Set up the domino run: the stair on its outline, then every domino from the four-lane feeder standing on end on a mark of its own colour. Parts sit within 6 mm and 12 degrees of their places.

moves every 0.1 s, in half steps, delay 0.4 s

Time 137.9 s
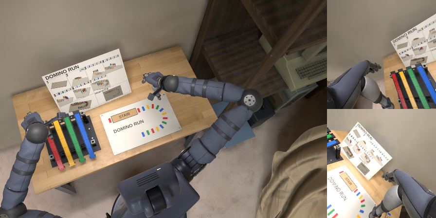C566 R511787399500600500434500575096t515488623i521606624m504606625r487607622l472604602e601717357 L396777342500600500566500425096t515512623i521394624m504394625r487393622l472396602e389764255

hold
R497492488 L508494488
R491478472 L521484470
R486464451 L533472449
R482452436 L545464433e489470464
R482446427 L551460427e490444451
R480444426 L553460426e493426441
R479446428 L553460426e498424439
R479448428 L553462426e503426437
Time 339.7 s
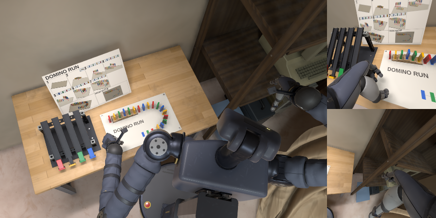C566 R627719366500600500517500598096t515488623i521606624m504606625r487607622l472604602e681667285 L464842347534592519586478454023t515480624i515427625m507457574r490460566l478461560e480766250

L395492452469464509500e499558548
L396492453471464510500e486552553
L398496453470462512500
L395500454468462511500
L395506456468462511500
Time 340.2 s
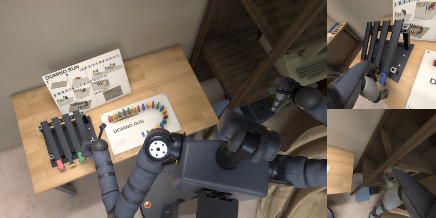C566 R627719366500600500517500598096t515488623i521606624m504606625r487607622l472604602e682667285 L436839333520598502598480493023t515480624i515427625m507457574r490460566l479461560e484779258

L402520464472468511500
L418538476478474509500
L444550491484482506500
L471552504e483510541
L489544508e493508523
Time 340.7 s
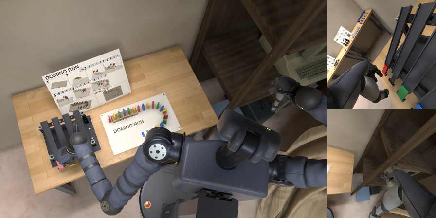C566 R627719366500600500517500598096t515488623i521606624m504606625r487607622l472604602e682667285 L408839319513597481595493531023t515480624i515427625m507457574r490460566l478461560e471783272

L499530506
L500516504499500502500
hold
hold
hold
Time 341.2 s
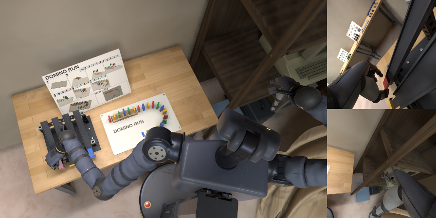C566 R627719366500600500517500598096t515488623i521606624m504606625r487607622l472604602e681667285 L397850318513596473591499541023t515480624i515427625m507457574r490460566l478461560e466786282

Lt500495500i500505500
hold
Li500505500
Lt500496500i500505500
Li500505500
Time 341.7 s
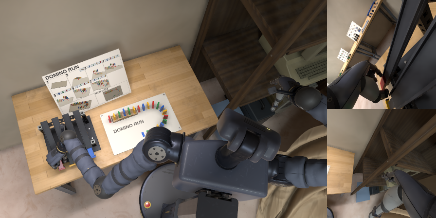C566 R627719366500600500517500598096t515488623i521606624m504606625r487607622l472604602e681667285 L397852319512596473591500541023t515479624i515427625m507457574r490460566l478461560e466786282

Lt500496500i500506500
Lt500496500i500506500
Lt500499500i500503499
Lt501495499i501507498m500500499r500500499l500500499
Lt501491497i502510496m500500497r500500497l501500497
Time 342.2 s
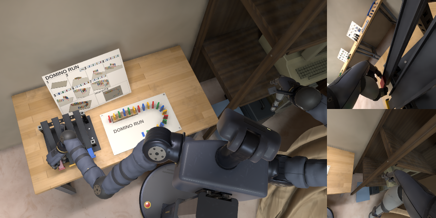C566 R627719366500600500517500598096t515488623i521606624m504606625r487607622l472604602e681667285 L397852319512596473591500541012t515473624i515435626m507457574r490460566l478461560e466786282

L501498498t501489497i502512497
L503492495t501488497i502512497m500500497r500500497l501499497
L509480491504504500500m500500497r500500497l501499498
L516466485511512496500m500500497l500500498
L532460489516522494500i501512496m500500497r500500497l500500498
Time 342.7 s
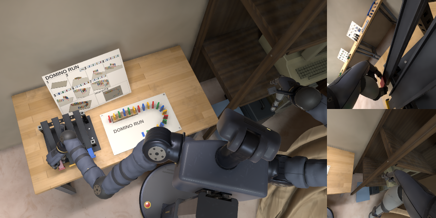C566 R627719366500600500517500598096t515488623i521606624m504606625r487607622l472604602e681667285 L397851318512596473591500541010t515472624i516437625m507457572r490460563l479461557e466786282

L555460500521528492500
L579470516522530491500m500500497r500499497l500499498e552484434
L596482531523528489500e555490446
L605492544523528489500t501489497m500500497r500499498l500499498e556498456
L605500550525530490500e557500465
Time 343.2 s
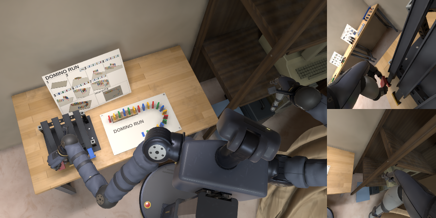C566 R627719366500600500517500598096t515488623i521606624m504606625r487607622l472604602e681667285 L402844317512597481595494529010t515471624i515437626m507456568r490460560l479460554e470783273

L604504552525530490500e554500470
L604506552525530490500t501488497m500499499r500499499l500499499e550500475
L604508552525530490500
L602508551525530490500
L601508553525530490500r499499499
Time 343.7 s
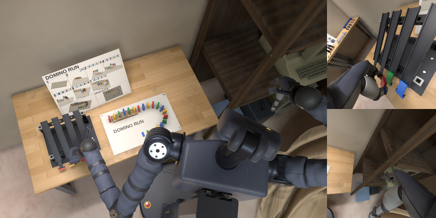C566 R627719366500600500517500598096t515488623i521606624m504606625r487607622l472604602e681667285 L432841329519598500598481496010t515472624i515437625m507456564r490459557l478459552e488781258

L601508553523530489500
L601508553523530489500
L601508553525530490500e522500495
L600510555525530490500e515500496
L601510553525530490500e511504501
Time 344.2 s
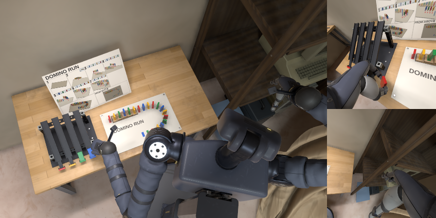C566 R628719366500600500517500598096t515488623i521606624m504606625r487607622l472604602e681667285 L460843343529595514591477464011t515472624i515437625m507455563r490458556l478458551e500782253

L601512553524530492500e506508505
L602514551524530492500
L597518548523530489500
L588524544523530489500
L573528537525530490500
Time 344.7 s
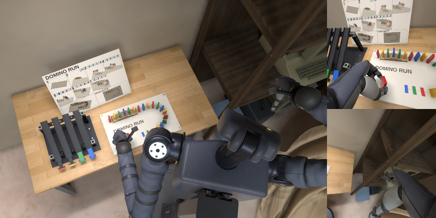C566 R628719366500600500517500598096t515488623i521606624m504606625r487607622l472604602e681667285 L489845358543587525574482436011t515472624i515437625m507455563r489457556l478458551e505783253

L556530527525530490500
L538528518522528491500
L522524510519524493500
L508516506513516495500
L502508501
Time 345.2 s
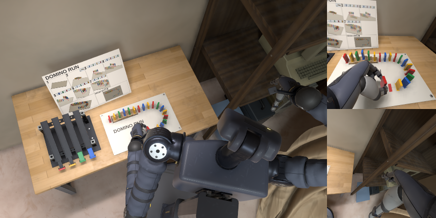C566 R628719366500600500517500598096t515488623i521606624m504606625r487607622l472604602e682667285 L512850369558576529552493415011t515472624i515437625m507455563r489457556l478458551e494786259

hold
hold
hold
L502512505
L505522509
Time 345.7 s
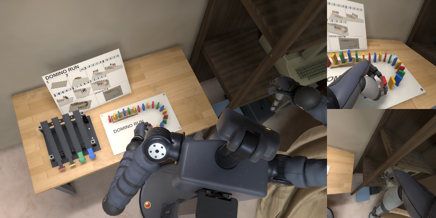C566 R627719366500600500517500598096t515488623i521606624m504606625r487607622l472604602e682667285 L515854371564571529541500409011t515472624i515437625m507455563r489457556l478458551e477783266

L504522506
L503516504
L500508500
hold
Lt499488497i502511497
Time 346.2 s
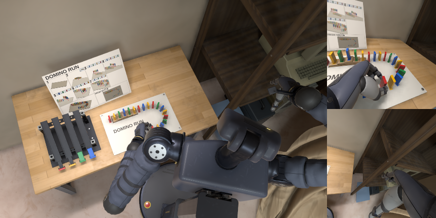C566 R627719366500600500517500598096t515488623i521606624m504606625r487607622l472604602e681667285 L516857372564571529541500409011t515472624i515437625m507455563r489457556l478458551e478785268

hold
Lt499491498i501508498
Lt500497499i500503499
Lt500501500i499499500
Lt500502500i500498500
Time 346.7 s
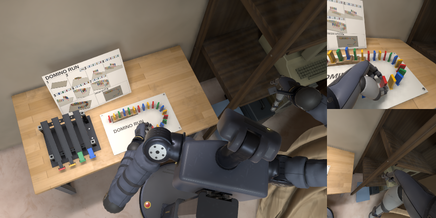C566 R628719366500600500517500598096t515488623i521606624m504606625r487607622l472604602e681667285 L516858372564571529541500409011t516472624i516437625m507455563r489457556l478458551e477785269

Lt500503500i500497500
Lt500504500i500496500
Lt500506500i500492500m500501505r500500503l501502503
Lm500500506r500501503l500501503
Lm499500506r500502507l500501504
Lm499500506r500501503l500501502
Lr500500502l501502504
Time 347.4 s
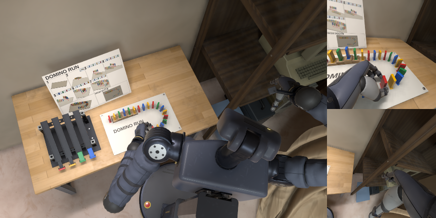C566 R627719366500600500517500598096t515488623i521606624m504606625r487607622l472604602e681667285 L516858372564571528541500409017t516476624i515432625m507456563r489457556l478458551e477785269

L495494497r500500502
L486486493m500500502l501501503
L473476487r500500502
L459470483497500501500r500500502l501500502
L440470472492492503500r500500502
